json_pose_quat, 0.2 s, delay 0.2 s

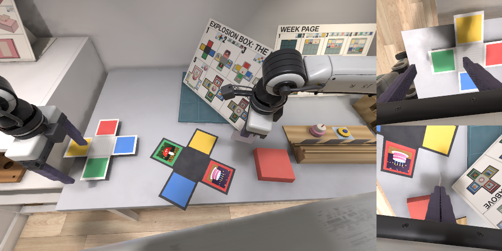R 393 -239 136, 17 -10 -98, 87 -46 19, 0. L 398 278 117, 0 0 -100, 99 -11 0, 108. Base. Head -10 54. Camera 142 -13 565, 58 -10 -81, -17 -98 0
{"right": {"position": [0.393, -0.239, 0.136], "rotation": [0.084, 0.852, 0.515, 0.046], "gripper": 0.000}, "left": {"position": [0.398, 0.278, 0.117], "rotation": [0.001, 0.746, 0.666, -0.001], "gripper": 0.108}, "base": [0.000, 0.000, 0.000], "head": [-0.173, 0.941]}

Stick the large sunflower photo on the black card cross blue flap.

{"right": {"position": [0.369, -0.119, 0.115], "rotation": [0.088, 0.872, 0.480, 0.045]}, "left": {"position": [0.398, 0.278, 0.116], "rotation": [0.002, 0.746, 0.666, -0.001]}, "head": [-0.173, 0.940]}
